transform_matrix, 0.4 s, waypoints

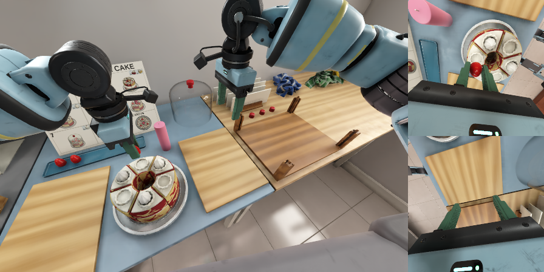R 540 -135 226, -1 1 -100, 97 25 0, 75. L 464 141 170, 0 -1 -100, -97 -22 0, 27. Base. Camera 210 -12 462, 68 -10 -72, -15 -99 0
right matrix: -0.255 0.967 -0.005 0.540 0.967 0.255 0.009 -0.135 0.010 -0.003 -1.000 0.226; gripper: 0.075
left matrix: 0.224 -0.975 0.000 0.464 -0.975 -0.224 -0.006 0.141 0.006 0.001 -1.000 0.170; gripper: 0.027
base: 0.000 0.000 0.000

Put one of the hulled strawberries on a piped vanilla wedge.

left matrix: 0.224 -0.975 0.001 0.464 -0.975 -0.224 -0.006 0.140 0.006 0.001 -1.000 0.147; gripper: 0.020
